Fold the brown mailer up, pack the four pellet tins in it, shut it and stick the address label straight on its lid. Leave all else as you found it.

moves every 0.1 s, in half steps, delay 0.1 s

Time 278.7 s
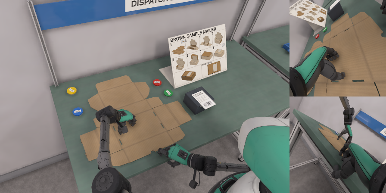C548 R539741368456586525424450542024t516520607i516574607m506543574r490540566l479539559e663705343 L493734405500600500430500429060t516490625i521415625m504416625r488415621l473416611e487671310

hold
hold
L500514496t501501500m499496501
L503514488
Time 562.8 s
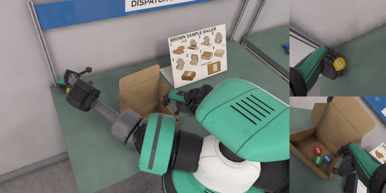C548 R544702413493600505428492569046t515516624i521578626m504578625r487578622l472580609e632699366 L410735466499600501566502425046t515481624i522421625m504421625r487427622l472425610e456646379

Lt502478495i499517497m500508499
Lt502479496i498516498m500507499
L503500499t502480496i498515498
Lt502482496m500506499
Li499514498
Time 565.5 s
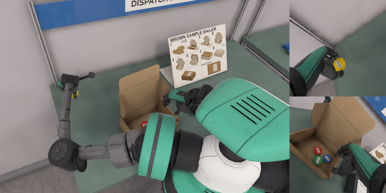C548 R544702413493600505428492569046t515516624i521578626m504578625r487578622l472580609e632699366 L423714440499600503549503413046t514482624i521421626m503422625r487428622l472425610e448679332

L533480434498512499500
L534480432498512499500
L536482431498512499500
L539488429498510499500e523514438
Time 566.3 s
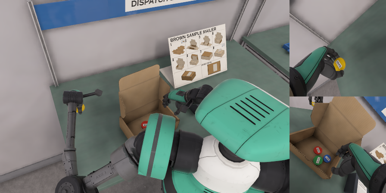C548 R544701413493600505428492569046t515516624i521578626m504578625r487578622l472580609e632700367 L437709412498600503537503407046t515482624i521421626m504422625r487428622l472425610e460689307

L522494455
L509498482
Lt502483497i499512498m500505499
L500500500498502499500
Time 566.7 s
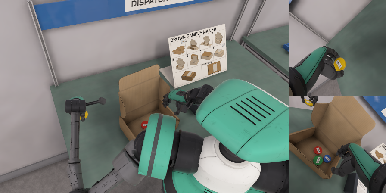C548 R544701413493600505428491569046t515516624i521578626m504578625r487578622l472580609e632700367 L441708404498600503535503406046t515483624i522421626m504422625r487428622l472426610e463689302

hold
hold
hold
hold
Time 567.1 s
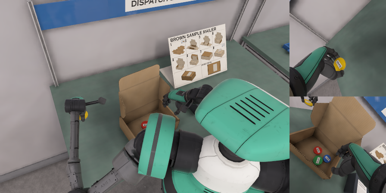C548 R544702413493600505428492569046t515516624i521578626m504578625r487578622l472580609e632700367 L441708404499600502534502406046t515483624i522421625m504422625r487428622l472425610e463689302

L499500502
R501500503 L500500504 B500500501
R503500503 L501500507 B500500502
R506498502500502500500 L505498509500502500500 B499499504
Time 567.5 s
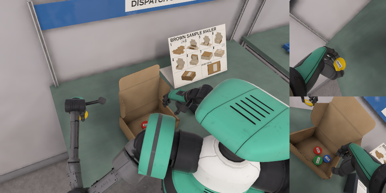C548 R544702414493600505428492569046t515516624i521578626m504578625r487578622l472580609e632700367 L441708404499600502534502406046t515483624i522421625m504422625r487428622l472426610e463689302

R507498503 L506498511 B499499505
R507498503500502500500 L508500512500502500500 B498499506
R509500506500504500500 L509500516500504500500 B498499507
R510500508500504500500 L507500520 B498499509
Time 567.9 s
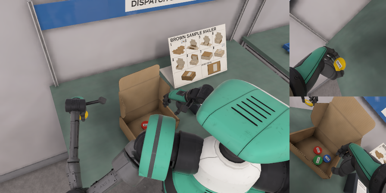C548 R544702413493600505428492569046t515516624i521578626m504578625r487578622l472580609e632700367 L441708404499600502534502406046t515483624i522421625m504422625r487428622l472426610e462689302

R512500509500504500500 L509498521501504498500 B499499510
R513500510500504500500 L512498524501504498500 B498498511
R515500510500506500500 L514498529500506500500e484490517 B497498512
R518498509500506500500 L514498529502506501500 B497498513
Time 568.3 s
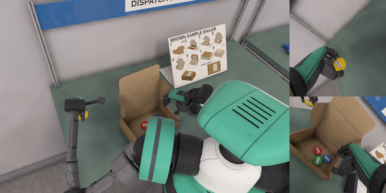C548 R544702414493600505428492569046t515516624i521578626m504578625r487578622l472580609e633700368 L441708405499600502534502406046t515483624i522421625m504422625r487428622l472426610e460688301

R516498509500506500500 L516498530502506501500 B497498514
R515502510500506500500 L517500533500506500500 B497498515
R518500514500506500500 L517500537500506500500 B497498516
R520498515500506500500 L517500539500506500500 B496497517
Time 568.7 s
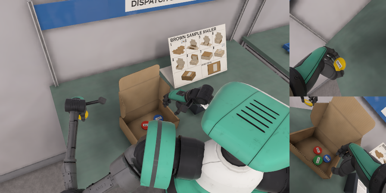C548 R544702413493600505428491569046t515516624i521578626m504578625r487578622l472580609e633699368 L441708405499600502534502406046t515483624i522421625m504422625r487428622l472425610e458686301

R522500515500508500500 L518498542500508500500 B496497519
R525500514500508500500 L522496541502508501500 B496497519
R523498513500508500500 L522498543502508501500 B496497520
R524500516500508500500 L522500548500508500500e475478535 B495497521
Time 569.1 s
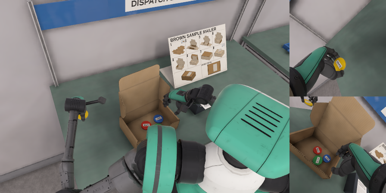C548 R545702413493600505428492569046t515516624i521578626m504578625r487578622l472580609e634700370 L442708405499600502534502406046t515483624i522421625m504422625r487428622l472425610e455684299

R526500517500508500500 L521498549500508500500 B496497522
R526500517500508500500 L523500550500510500500 B496497522
R527498519500510500500 L525500551500510500500 B495497523
R529498520501510498500 L526498554502510501500 B495497523
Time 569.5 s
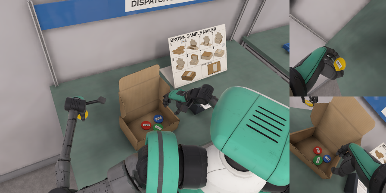C548 R544702414493600505428491569046t515516624i521578626m504578625r487578622l472580609e634700371 L441708405499600501534502406046t515483624i522421625m504422625r487428622l472425610e452679298

R527498517501510498500 L527498552503510499500 B495496524
R529500518500510500500 L528498554503510499500 B495496525
R530500521500510500500 L527498556500510500500 B494496525
R530500521500510500500 L527498556500510500500 B495497525
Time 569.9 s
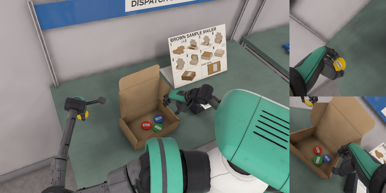C548 R545701414493600505428492569046t515516624i521578626m504578625r487578622l472580609e635700373 L442708405499600502533502406046t515483624i522421625m504422625r487428622l472426610e449672297

R529500520500510500500 L529498557502510501500 B495496526
R529500518500510500500 L527498556502510501500 B495496526
R531498519500510500500 L528498559500510500500 B494496526
R533498520500512500500 L528498559500510500500 B494497526
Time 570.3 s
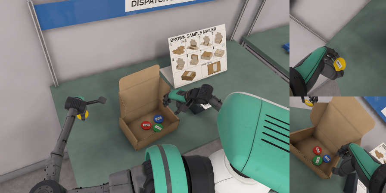C548 R545701414493600505428491569046t515516624i521578626m504578625r487578622l472580609e635700375 L442708405499600501533502406046t515483624i522421625m504422625r487428622l472425610e447658296

R530500521500512500500 L527498556502510501500e492404564 B494496527
R529500520500510500500 L527498556503510499500 B495496527
R530500521500510500500 L526500558501510498500t503483497m500506498 B495496526
R530498521500510500500 L527496561502510501500 B495496526
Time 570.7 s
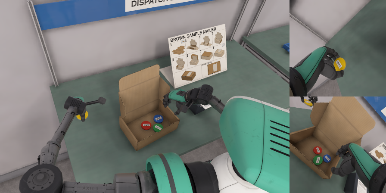C548 R545701414493600505428491569046t515516624i521578626m504578625r487578622l472580609e635700377 L441708405499600501534502406046t515483624i522421625m504422625r487428622l472426610e449638299

R530500521500510500500 L528500559502510501500 B494496526
R531500519500510500500 L529498557502510501500 B494496526
R529500518501510498500 L529498557501512498500t501481496i499513498 B494496525
R529500520501510498500 L527498556501512498500 B495496525
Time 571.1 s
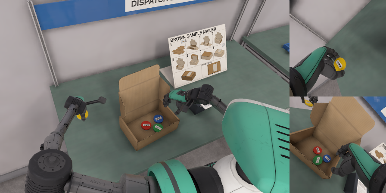C548 R545702413493600505428491569046t515516624i521578626m504578625r487578622l472580609e636700379 L442708405499600502534502406046t517483625i521422625m504423625r487428622l472426610e454630302

R529500520500510500500 L527500556500510500500 B495497524
R529498520500510500500 L525500555502508501500 B495497524
R527498517500510500500 L524500553502510501500 B495497524
R526500517500510500500 L523496550502510501500t500481496m501505499 B495496524
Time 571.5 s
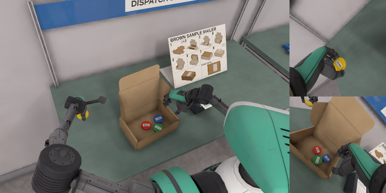C548 R545701414493600505428491569046t515516624i521578626m504578625r487578622l472580609e637700381 L441708405499600502534502406046t517483624i521422625m504422625r487428622l472426610e459628303

R527500517500510500500 L526496549500508500500 B495496522
R526500517500508500500 L524498548500508500500 B496497522
R526500517500508500500 L522500548502508501500 B496497521
R521500517500508500500 L519500544502508501500 B496497520
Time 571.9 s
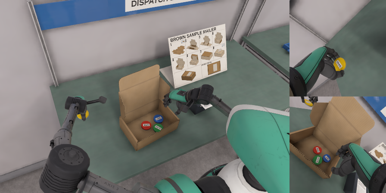C548 R545702414493600505428491569046t515516624i521578626m504578625r487578622l472580609e637700383 L442708405499600502534502406046t516483624i521422625m504422625r487428622l472425610e463629304

R522498515500508500500 L520500542500508500500 B496497519
R523498513500508500500 L520498540500508500500 B496498519
R521500513501508498500 L519498538500506500500 B496497518
R519500512501506498500 L517498537502506501500 B496497517
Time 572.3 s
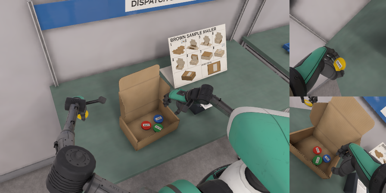C548 R545702414493600506429491570046t515516624i521578626m504578625r487578622l472580609e637700384 L442708405499600502534502406046t516483624i521422625m504422625r487428622l472426610e466631304

R517500511500506500500 L516500535502506501500 B497498516
R517500511500506500500 L514500534502506501500 B497498514
R515498510500506500500 L514500529500506500500 B497498513
R515498510500504500500 L513498527500506500500 B497498513
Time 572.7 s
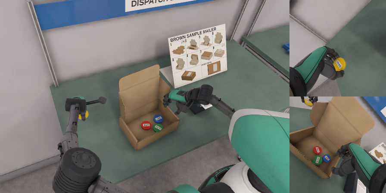C548 R545702414493600506429491570046t515516624i521578626m504578625r487578622l472580609e638700386 L442708405499600502534502406046t516483624i521422625m504422625r487428622l472426610e469633304

R514500508500504500500 L512498524 B498499512
R510500506500504500500 L511498522500504500500e510500523 B498499510
R510500508500504500500 L509500521 B498499508
R508500507 L506500517500502500500e510496517 B498499508
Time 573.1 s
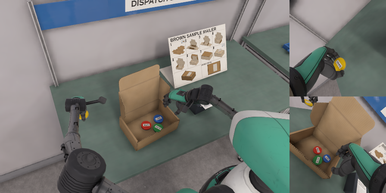C548 R545702413493600505428491569046t515516624i521578626m504578625r487578622l472580609e638700387 L442708405499600502534502406046t516483624i521422625m504422625r487428622l472426610e472633304

R509498506500502500500 L507498514502502501500t500481496 B499499507
R507498503500502500500 L507498509502502501500e506494511 B499499505
R506500502500502500500 L504500506500502500500 B499499504
L502498505
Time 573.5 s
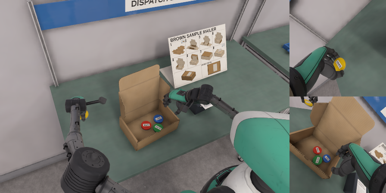C548 R545702414493600505428491569046t515516624i521578626m504578625r487578622l472580609e638700387 L442708405499600502534502406046t515483624i521422625m504422625r487428622l472426610e474633305

hold
hold
hold
L515496467500502500500
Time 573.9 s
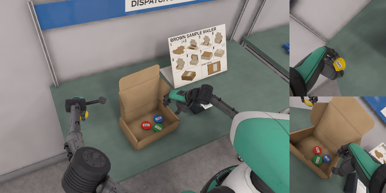C548 R545701414493600505428491569046t515516624i521578626m504578625r487578622l472580609e638700387 L442708405499600502534502406046t514483624i521422625m504422625r487428622l472426610e474633305

L529492434500504500500
L535488417500504500500
L538488416500504500500
L537488418498506499500
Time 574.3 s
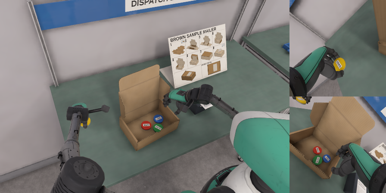C548 R545701413493600505428491569046t515516624i521578626m504578625r487578622l472580609e638700387 L448706390498600502531503405046t514483624i521422625m504422625r487428622l472426610e472624291

L536490420499506497500
L536490420
L537490418498504499500t502481497e504480420
L539490419498506499500
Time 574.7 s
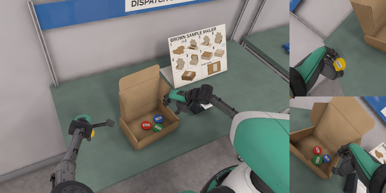C548 R545702414493600505428491569046t515516624i521578626m504578625r487578622l472580609e638700387 L455704374499600502528503404046t514483624i521422625m504422625r487428622l472426610e472619274

L539490419498506499500
L537492418498504499500
L534492425498504499500
L523496453t502482496i499512498
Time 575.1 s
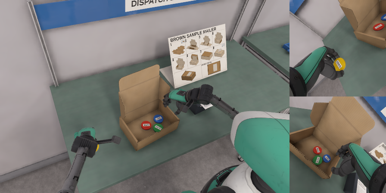C548 R545701413493600505428491569046t515516624i521578626m504578625r487578622l472580609e638700387 L462702357499600503525503403046t515483625i521422625m504422625r487428622l472426610e473621255

hold
hold
L501500503498502499500
Lt502481496i499513498
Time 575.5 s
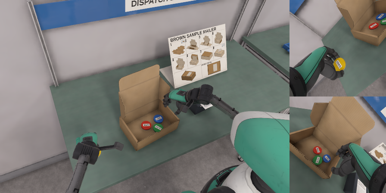C548 R545702414493600505428491569046t515516624i521578626m504578625r487578622l472580609e638700387 L464702355499600502524502403046t515483624i521422625m504422625r487428622l472426610e473623252

Lt502480496i499514498
L499498497
hold
hold
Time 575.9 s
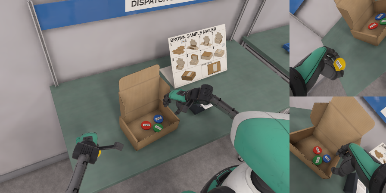C548 R545701413493600506428491569046t515516624i521578626m504578625r487578622l472580609e638700387 L464702355499600502524502403046t515483624i521422625m504422625r487428622l472426610e473623252

L497500497500498500500
L491500490500496500500
L485500483500496500500e500524478
L481502477499496502500e498540467
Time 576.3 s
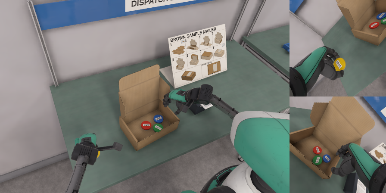C548 R545701414493600505428491569046t515516624i521578626m504578625r487578622l472580609e638700387 L462702353499600502526502403046t515483624i521422625m504422625r487428622l472426610e473625250

L480506475499494502500e498556462
L480508475499492502500e499564461
L484516474497492501500e499578465
L491516479498494499500e500590468
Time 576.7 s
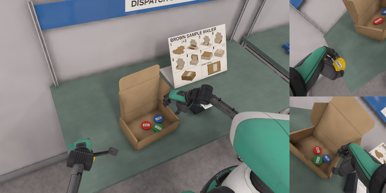C548 R545701414493600505428491569046t515516624i521578626m504578625r487578622l472580609e638700387 L458704348498600501530502405046t515483624i521422625m504422625r487428622l472426610e473638242

L499520487498496499500e503602477
L506520496e506606490
L517524507498498499500e507614505
L528516522499502497500e509612521
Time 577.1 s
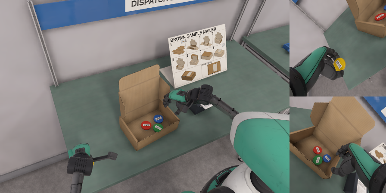C548 R545701413493600506428491569046t515516624i521578626m504578625r487578622l472580609e638700387 L459708347499600501532501405046t515483624i521422625m504422625r487428622l472426610e474660239

L538516528e512612535
L543504539501506498500e516602547
L547502545501508498500e516594558
L550494548502508501500e517582565
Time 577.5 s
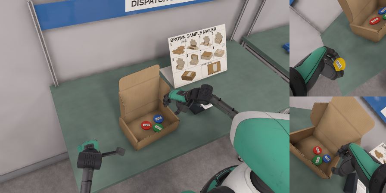C548 R545701414493600506428491569046t515516624i521578626m504578625r487578622l472580609e638700387 L467711354501600500529500404046t515483624i521422625m504422625r487428622l472426610e476682249

L550488548502508501500e518568568
L549482545502508501500e517554565
L545482539501508503500e515542560
L537482530501508503500e514532551
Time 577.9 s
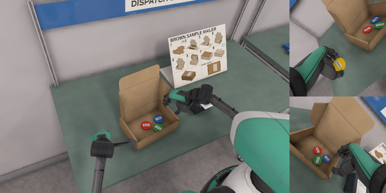C548 R545701414493600506428491569046t515516624i521578626m504578625r487578622l472580609e638700387 L477708364500600501524501403046t515483624i521422625m504422625r487428622l472426610e480694262

L528484522502506501500
L518490514e507514525
L509496506
L503496503
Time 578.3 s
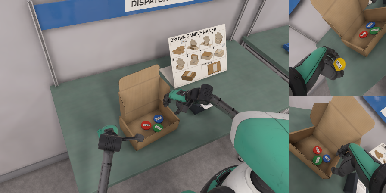C548 R545702414493600505428491569046t515516624i521578626m504578625r487578622l472580609e638700387 L482706367500600502521502402046t515483624i521422625m504422625r487428622l472426610e482697268

hold
hold
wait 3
L499500497
hold
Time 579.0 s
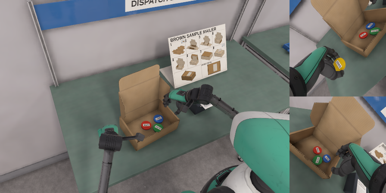C548 R545701414493600505428491569046t515516624i521578626m504578625r487578622l472580609e638700387 L481705367500600502521502402046t515483624i521422625m504422625r487428622l472426610e482697268

hold
R500496500i500499500r500499500l500499500 L504498501
R497476501499502504500t500501500m500499500 L521500513500502500500
R494456504498504510500m500500501l500498500 L540504525
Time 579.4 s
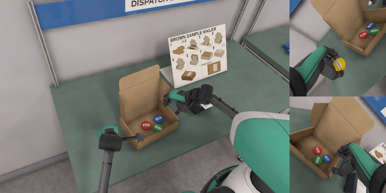C548 R544700414492600505429491569046t515516624i521577626m504578625r487578622l472580609e637700388 L483706368500600502521502402046t515483624i521422625m504422625r487428622l472426610e482697269

R491444505497504512500t500505500i500497500m500499500l500499500 L552504532
R491444505496504511500t500502500i500498500m500498500r500498500l500499500 L553504534500502500500
R490444503496504509500t500504499i500497499l500499500 L551504533
R490444504498504510500t500499500i501500500 L550504531500502500500
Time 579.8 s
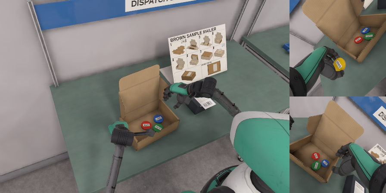C548 R542688414485599503432487572041t515519624i521575625m504576625r487576622l472578609e632698390 L494707374500600501519501402046t515483624i521422625m504422625r487428622l472426610e484700277

R484442507497504512500i500501500 L548502532502504501500
R482442512497504512500 L544504535
R481444514497504512500 L543504537500504500500
R479444515496504511500 L543504537500506500500
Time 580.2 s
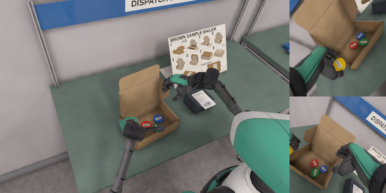C548 R539677417477597502435483574042t515518624i521575625m504575625r487576622l472578609e626694393 L503708381500600502517502401046t515483624i521422625m504422625r487428622l472426610e487702285

R480444513496504511500 L543504539500506500500
R481446516498504510500 L541504538500504500500
R479454520498504510500 L526508536500504500500
R477462521498504510500 L512510535
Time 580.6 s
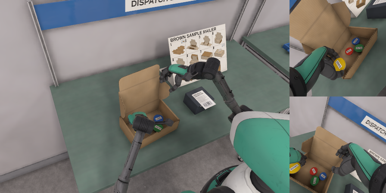C548 R534666420470595500438480576042t515518624i521575625m504575625r487576622l472578609e619689395 L511709389500600501513501401046t515483624i521422625m504422625r487428622l472426610e490702294

R474468522498502510500 L504512534
R473468524498502510500 L504512534
R475466524498504510500 L504512534502502501500
R475468524498504510500 L504512534
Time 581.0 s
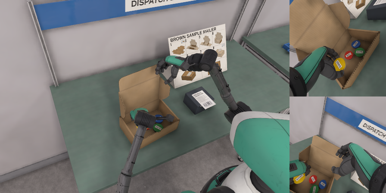C548 R528659425463593499441478578042t515518624i521575625m504575625r487576622l472578609e614685397 L512712396500600501512501401046t515483624i521422625m504422625r487428622l472426610e493702299

R473478524499504508500 L497516525
R473488524500502506500 L490522513
R474494522500502506500 L486528507
R476494523500502506500 L486528507
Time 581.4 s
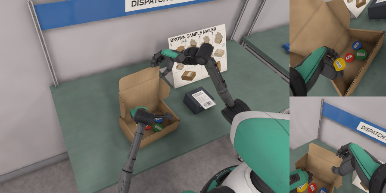C548 R523656430459591499444476579042t515518624i521575625m504575625r487576622l472578609e610682397 L510716400500600502512502401046t515483624i521422625m504422625r487428622l472426610e494702300

R478494523498502506500 L489528506
R478494523498502506500 L491530507
R480494524 L491532505
R480496524 L493536501
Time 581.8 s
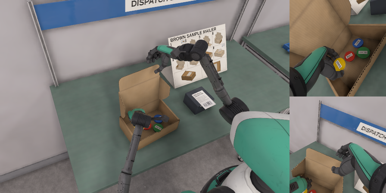C548 R518655435456590498445475580042t515518624i521575625m504575625r487576622l472578609e607680397 L508723402499600502512502401046t515483624i521422625m504422625r487428622l472426610e494703299

R481498525 L494536500
R482498523 L496536500
R489500517 L498530499
R494502509 L501524498500500500500
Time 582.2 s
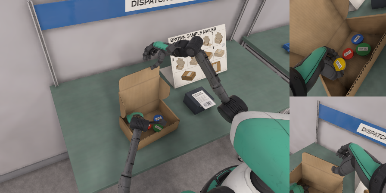C548 R514655440456590498445475580042t515518624i521575625m504575625r487576622l472578609e605677397 L507730402500600502512502401046t515483624i521422625m504422625r487428622l472426610e495705296

R498504506 L501520498
R496502505 L500520500
L500512500
R500500500
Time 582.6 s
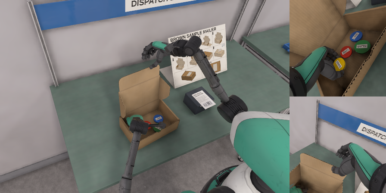C548 R514655441456590498446475580042t515518624i521575625m504575625r487576622l472578609e605677397 L507734402500600502512502401046t515483624i521422625m504422625r487428622l472426610e496706296

hold
hold
L500500500
R500500500 L500506500
L500512500
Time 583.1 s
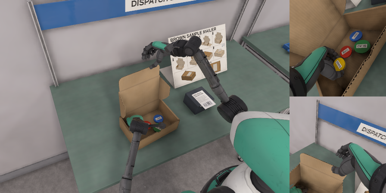C548 R514655441456590499446474580042t515518624i521575625m504575625r487576622l472578609e605678397 L507734402500600502512502401046t515483624i521422625m504422625r487428622l472426610e496706296

L501516498
L501520498
hold
L500522500
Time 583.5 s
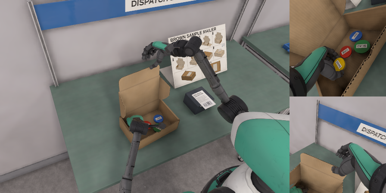C548 R514655441456590499446474580042t515518624i521575625m504575625r487576622l472578609e605678397 L507734402500600502512502401046t515483624i521422625m504422625r487428622l472426610e496706296

Lt502478496i500513498m500506499
hold
Lt502477495i500513498
hold
R499504504
R500520500
R501538498
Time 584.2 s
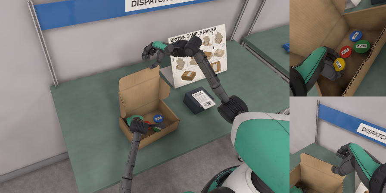C548 R514656440456590499446474580042t515518624i521575625m504575625r487576622l472578609e605679397 L507734402500600502512502401046t515483624i522422625m504422625r487428622l472426610e496706296

R503548499
R502548501t500503500i500497500m500497500r500496500l500496500 Lt502478496
R500544500t500505500i500495500m500495500r500494500l500494500
R498538499i500495500m500495500l500494500
